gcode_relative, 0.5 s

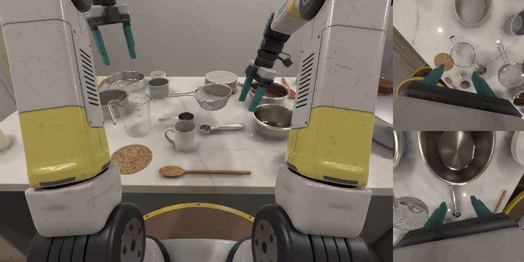R 621 -181 132, -8 24 -97, -96 -29 1, 70. L 606 257 303, -10 -10 -99, 70 -71 0, 80. Camera -48 2 506, 80 1 -61, 1 -100 0

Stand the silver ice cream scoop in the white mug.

T1 G91 G1 X11.4 Y23.8 Z-52.6 A1.1 B0.4 C-6.2 S70.0
T2 G91 G1 X0.9 Y1.6 Z-0.6 A-0.1 B0.2 C0.3 S80.0
